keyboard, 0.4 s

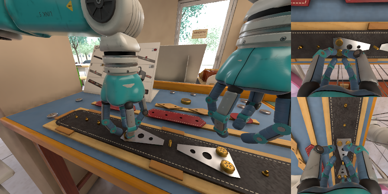R 153 116 139, 0 100 0, -92 0 -40, 31, tips 0 -22 124, 22 0 123, 0 22 123, -22 0 123. L -43 154 182, 0 100 0, 92 0 40, 21, tips 0 17 123, 18 0 124, 0 -17 123, -17 0 124. Base. Camera 1059, 0 38 92, 100 0 0

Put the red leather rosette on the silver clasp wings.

R> x1 L> a1 f3 x16 thumb 0 -4 0 index -4 0 0 middle 0 4 0 ring 4 0 0
